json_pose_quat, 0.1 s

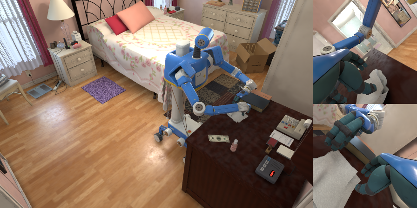R 596 27 893, 1 23 -97, 4 97 23, 35, tips 15 22 125, 21 71 125, 4 72 125. L 481 53 908, -1 -45 -89, 4 89 -45, 56, tips 15 -11 125, 21 -82 126, 4 -82 126. Base. Camera 1011 -1386 2121, -55 51 -66, 69 72 -2
{"right": {"position": [0.596, 0.027, 0.893], "rotation": [0.004, 0.021, 0.993, 0.115], "gripper": 0.035, "thumb": [0.015, 0.022, 0.125], "index": [0.021, 0.071, 0.125], "middle": [0.004, 0.072, 0.125]}, "left": {"position": [0.481, 0.053, 0.908], "rotation": [0.003, -0.019, -0.972, 0.232], "gripper": 0.056, "thumb": [0.015, -0.011, 0.125], "index": [0.021, -0.082, 0.126], "middle": [0.004, -0.082, 0.126]}, "base": [0.000, 0.000, 0.000]}

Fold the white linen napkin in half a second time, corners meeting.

{"right": {"position": [0.595, 0.012, 0.893], "rotation": [0.005, 0.021, 0.987, 0.160], "thumb": [0.015, 0.022, 0.124], "middle": [0.005, 0.072, 0.125]}, "left": {"position": [0.470, 0.017, 0.909], "rotation": [0.004, -0.019, -0.973, 0.229], "middle": [0.004, -0.082, 0.125]}}
